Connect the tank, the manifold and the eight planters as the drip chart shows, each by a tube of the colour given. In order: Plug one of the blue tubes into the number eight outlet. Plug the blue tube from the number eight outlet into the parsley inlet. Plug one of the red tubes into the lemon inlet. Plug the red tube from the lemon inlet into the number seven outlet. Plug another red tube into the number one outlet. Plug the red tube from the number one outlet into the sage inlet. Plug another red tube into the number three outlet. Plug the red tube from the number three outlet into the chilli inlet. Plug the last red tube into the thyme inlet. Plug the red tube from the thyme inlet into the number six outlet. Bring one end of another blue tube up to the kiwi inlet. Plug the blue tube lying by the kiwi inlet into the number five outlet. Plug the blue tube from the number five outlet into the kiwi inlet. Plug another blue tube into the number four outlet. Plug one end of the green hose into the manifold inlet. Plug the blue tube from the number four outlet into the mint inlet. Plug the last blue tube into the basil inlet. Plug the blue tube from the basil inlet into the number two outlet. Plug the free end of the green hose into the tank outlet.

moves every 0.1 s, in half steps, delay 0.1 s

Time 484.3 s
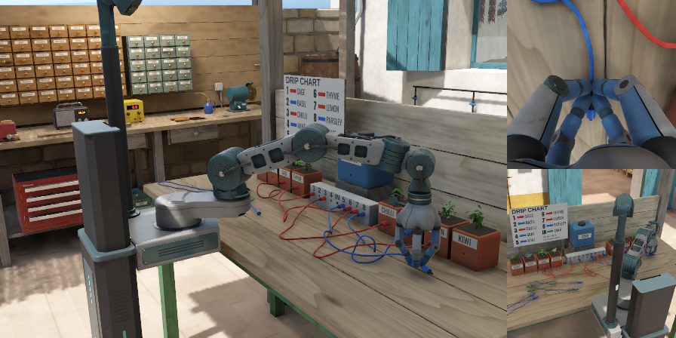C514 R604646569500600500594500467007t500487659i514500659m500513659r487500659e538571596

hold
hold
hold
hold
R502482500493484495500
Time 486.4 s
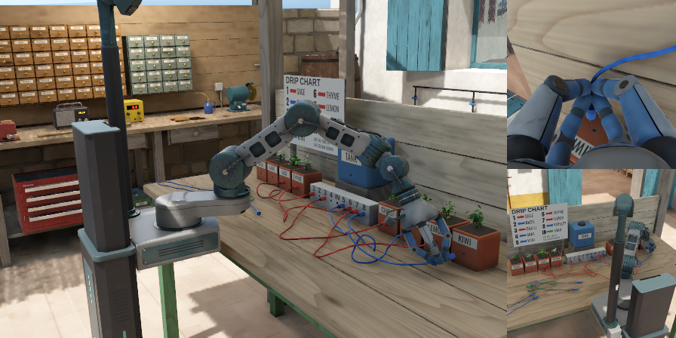C514 R618645566536584461530529591007t500487659i513500659m500513660r488500659e534557612

R506502503
R500500500
hold
hold
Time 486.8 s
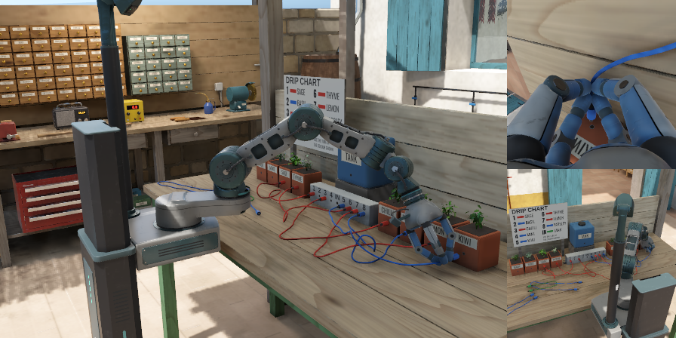C514 R620645567536584461530529591007t500488659i513500659m500513660r488500659e536559613

hold
hold
hold
hold
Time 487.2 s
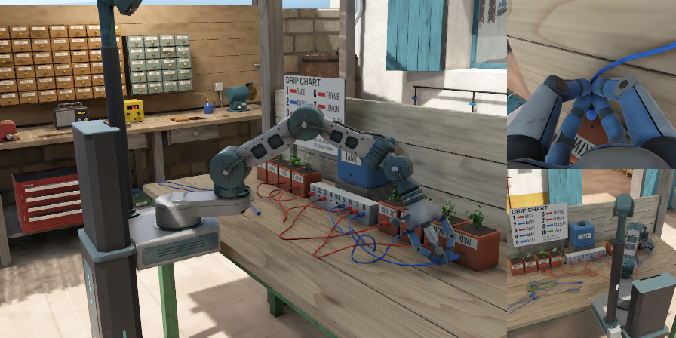C514 R620645567536584461530529591007t500488659i513500659m500513660r488500659e536559613

hold
hold
hold
R502500500498500500500
